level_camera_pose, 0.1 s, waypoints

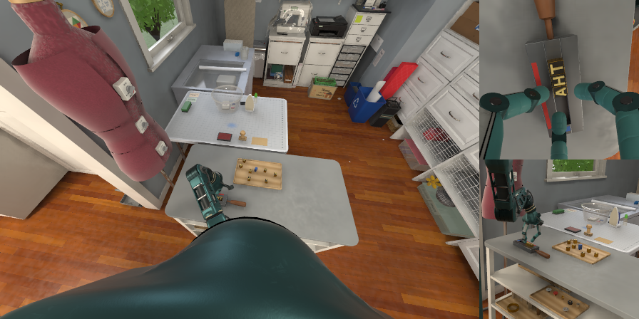R -134 787 333, -8 99 -13, -76 -14 -64, 33, tips 0 -22 152, 25 14 153, -20 12 152. Base. Camera 1584, 0 82 58, 100 0 0
R466697333492599487424486436033t500500500i500500500m500500500 B500500500

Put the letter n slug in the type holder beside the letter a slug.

R467693334493599487424486436034
